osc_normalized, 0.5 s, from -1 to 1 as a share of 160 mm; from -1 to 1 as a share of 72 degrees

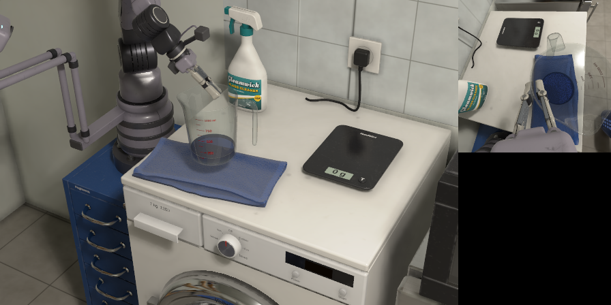R 360 -190 187, 61 22 -76, 38 -92 4, 5. Camera 1103 -1328 939, -44 70 -56, 86 51 -3

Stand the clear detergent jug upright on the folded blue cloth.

[-0.077, 0.011, -0.228, 0.000, 0.000, 0.000, 1.00]
